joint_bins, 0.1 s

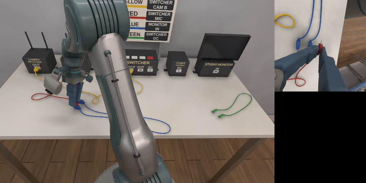R joints -50 25 105 17 64 -49, 279 401 65, -34 -1 -94, -94 -1 34, 7. Torso joints 34. Base. Camera -135 -13 637, 71 19 -68, 31 -95 5

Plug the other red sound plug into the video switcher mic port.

128 128 127 127 129 127 10 128 128 128 128
